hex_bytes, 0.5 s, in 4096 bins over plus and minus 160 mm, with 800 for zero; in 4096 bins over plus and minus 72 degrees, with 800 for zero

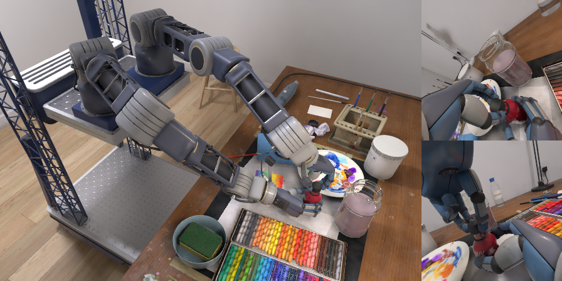R 280 696 532, 85 34 40, 43 -1 -90, 39, tips 13 13 104, 20 64 105, 6 65 105, -9 36 47. L 281 642 535, 0 100 0, -97 0 -25, 20, tips 12 -22 104, 20 -56 105, 5 -55 104, -9 -36 47. Camera 734, 0 67 75, 100 1 0

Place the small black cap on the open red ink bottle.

800800800800800800B348008008008008008008008008008008008007F47FB8327FB809AB4F0E80C7947CD7F98447EC80283B7E9800800800
